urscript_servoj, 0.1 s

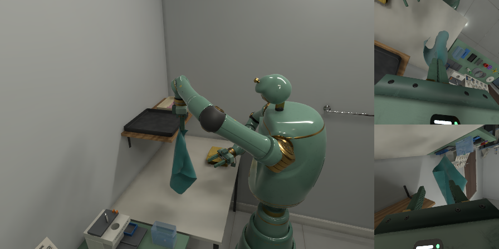R joints 35 57 -87 126 -55 -37 116, 371 -88 182, 70 69 -18, -71 71 0, 60. L joints 132 23 -106 79 164 -119 109, 480 122 512, 0 0 -100, -26 97 0, 2. Torso joints 394. Base. Camera 142 1072 1010, 28 -86 -43, -95 -30 -3
servoj([0.6027, 1.0004, -1.5150, 2.1923, -0.9633, -0.6375, 2.0229]) # right
rq_move(117) # right
servoj([2.3081, 0.3971, -1.8463, 1.3808, 2.8611, -2.0778, 1.9020]) # left
rq_move(251) # left
set_torso([0.394])
set_base([0.000, 0.000, 0.0000])

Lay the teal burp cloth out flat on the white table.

servoj([0.5909, 0.9629, -1.5103, 2.1905, -0.9093, -0.6912, 1.9850]) # right
servoj([2.3081, 0.3981, -1.8464, 1.3810, 2.8608, -2.0775, 1.9023]) # left
rq_move(248) # left
set_base([0.000, 0.000, 0.0005])
